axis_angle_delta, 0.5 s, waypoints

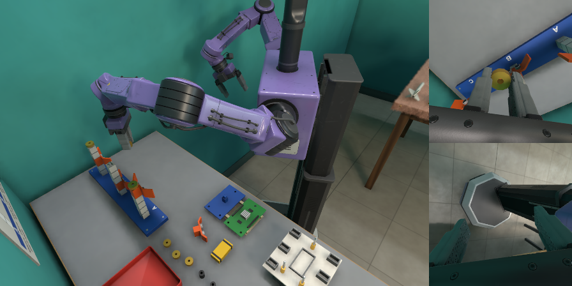R 255 -222 192, -49 -1 -87, -86 16 48, 94. L 562 223 210, 0 0 -100, -26 97 0, 27. Base. Camera 86 804 758, 21 -74 -64, -97 -22 -6

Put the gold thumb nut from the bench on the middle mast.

right position: 0.0 0.0 0.0; rotation: 0.65 0.76 -0.04 0.5
left position: 2.7 4.2 0.1; rotation: 0.00 0.00 1.00 71.6; gripper: 1.7
base: 0.0 0.0 0.0
